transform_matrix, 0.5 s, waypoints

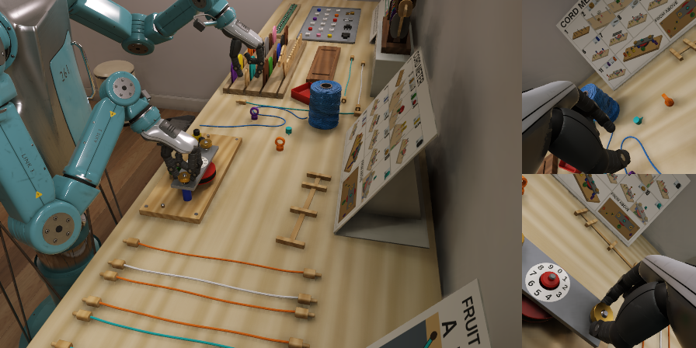R 344 -126 83, 0 0 -100, 91 -42 0, 12, tips 15 28 124, 17 64 125, 7 45 63. L 536 180 175, 0 0 -100, -95 30 0, 17, tips 15 -25 124, 15 -69 126, 7 -44 74. Base. Camera 376 -909 643, 14 79 -59, 98 -18 -1
right matrix: 0.423 0.906 0.002 0.344 0.906 -0.423 0.004 -0.126 0.005 0.000 -1.000 0.083; gripper: 0.012; thumb: 0.015 0.028 0.124; index: 0.017 0.064 0.125; middle: 0.007 0.045 0.063
left matrix: -0.299 -0.954 0.000 0.536 -0.954 0.299 -0.004 0.180 0.004 -0.001 -1.000 0.175; gripper: 0.017; thumb: 0.015 -0.025 0.124; index: 0.015 -0.069 0.126; middle: 0.007 -0.044 0.074
base: 0.000 0.000 0.000

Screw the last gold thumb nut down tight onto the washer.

right matrix: 0.273 0.962 0.002 0.343 0.962 -0.273 0.005 -0.126 0.005 0.001 -1.000 0.083; gripper: 0.016; thumb: 0.014 0.025 0.124; index: 0.017 0.067 0.126
left gripper: 0.016; thumb: 0.016 -0.025 0.124
